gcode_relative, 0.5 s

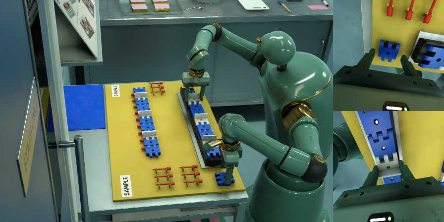R 522 -33 76, 1 0 -100, 99 10 1, 55. L 451 423 48, 0 1 -100, 3 -100 -1, 72. Base. Camera 754 1571 1083, -6 -83 -56, -100 5 4

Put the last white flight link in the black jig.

T1 G91 G1 X0.4 Y-0.8 Z-6.7 A0.0 B0.0 C0.0 S41.7
T2 G91 G1 X0.3 Y0.3 Z-11.0
